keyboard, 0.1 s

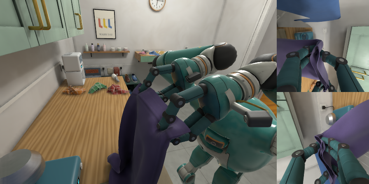R 24 145 295, -89 37 -26, 37 93 3, 0, tips 0 -11 145, 12 4 147, -12 4 146. L 50 151 180, -90 36 -26, -37 -93 -3, 0, tips 0 -6 141, 12 -22 146, -12 -21 145. Base. Camera 1433, 1 44 90, 100 -3 0

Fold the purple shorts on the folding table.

R> d11 f6 s1 i1 l1 L> d10 f7 s1 i1 l1
